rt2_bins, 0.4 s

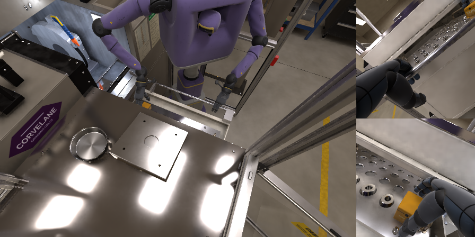R 264 -447 1080, 30 11 -95, 70 -70 14, 83, tips 17 -9 105, 26 89 107, 7 89 107. L 427 -23 1057, 18 -25 -95, -67 68 -30, 35, tips 17 -15 106, 26 -66 107, 7 -66 107. Camera 890 -497 2013, -43 20 -88, 36 93 4

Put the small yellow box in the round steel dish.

0 132 128 113 128 128 128 0 128 128 128 128 128 128 128 128 128 128 128 128 128 128 128 144 128 128 128 128 128 128 128 128 128
